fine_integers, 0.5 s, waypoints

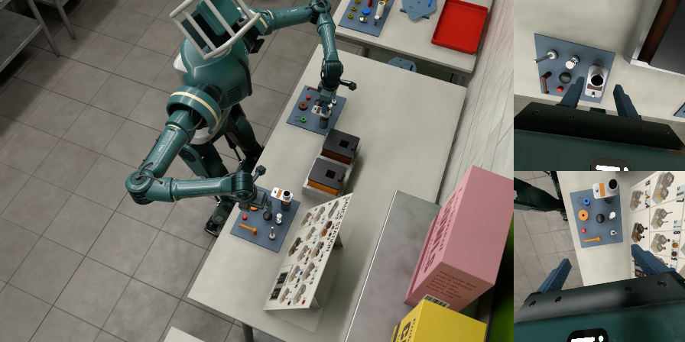R 341 -388 277, 2 21 -98, 100 7 4, 110. L 404 201 153, 0 0 -100, -1 -100 0, 54. Base. Camera 664 -1018 1679, -22 46 -86, 91 41 -2
34081,-38768,27733,-20424,-22046,-2593,11000,40425,20116,15346,31385,-82,-39,5411,0,0,0

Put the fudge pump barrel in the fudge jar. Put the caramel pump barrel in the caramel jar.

35993,-34215,22126,-25134,-14422,-1773,11000,40447,20126,15404,31385,-78,-34,5411,-2,1,0
